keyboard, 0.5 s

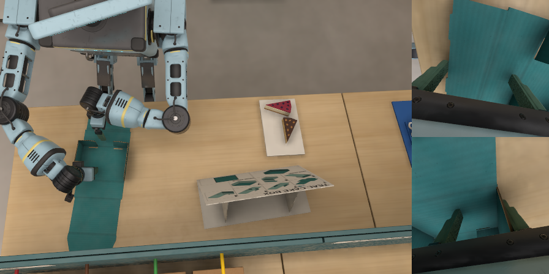R -403 1332 389, -1 90 43, -100 -1 1, 68. L -347 1325 578, 0 100 -4, -4 -4 -100, 110. Base. Camera 2090, 5 93 37, 100 -5 0

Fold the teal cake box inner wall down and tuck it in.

L> d1 r12 s2
